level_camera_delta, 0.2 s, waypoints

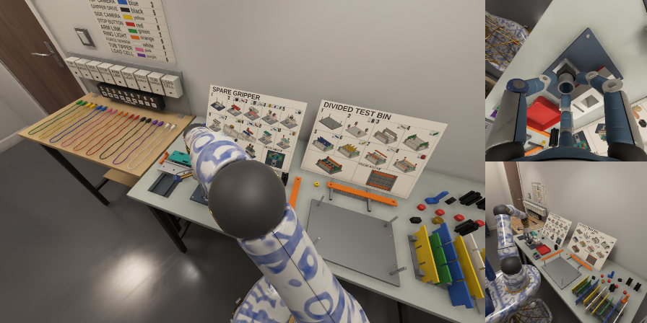R -119 597 399, 1 100 0, 9 0 100, 35, tips 0 -26 147, 22 13 146, -22 12 146. Base. Camera 1477, 0 75 67, 100 0 0

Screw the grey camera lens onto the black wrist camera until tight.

R500500502499449500501t500501500i501499501m500499500 B500500500
